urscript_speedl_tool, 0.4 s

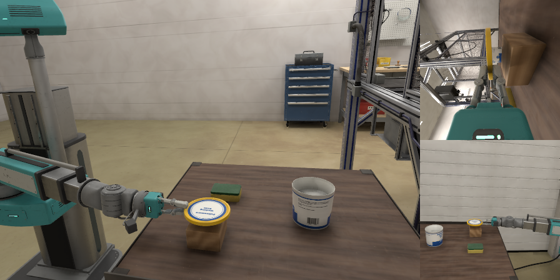R -87 381 625, 97 3 -23, -3 100 1, 9. Camera 1267, -2 31 95, 100 5 0

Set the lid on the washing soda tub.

speedl(in_tool([0.000, -0.017, 0.000, 0.00, 0.00, 0.00]), a=5)
rq_move(255)
